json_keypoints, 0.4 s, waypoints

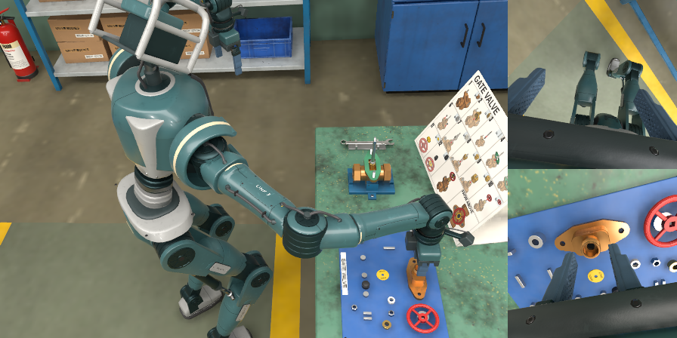R 384 -621 78, 0 0 -100, -60 -80 0, 40. L 314 161 287, 0 0 -100, 0 -100 0, 110. Base. Camera -250 -1054 1196, 31 62 -72, 84 -53 -9
{"right": {"points": [384.5, -621.7, 198.0, 402.3, -597.3, 78.0, 366.6, -645.4, 77.9]}, "left": {"points": [313.4, 160.6, 406.6, 313.7, 95.6, 286.6, 313.4, 225.6, 286.7]}, "base": [0.0, 0.0, 0.000]}

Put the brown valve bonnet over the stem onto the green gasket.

{"right": {"points": [386.5, -620.8, 171.2, 404.5, -596.7, 51.3, 368.9, -644.9, 51.2]}, "left": {"points": [313.5, 160.6, 406.6, 313.7, 95.7, 286.6, 313.5, 225.7, 286.7]}, "base": [-0.2, -0.1, 0.000]}
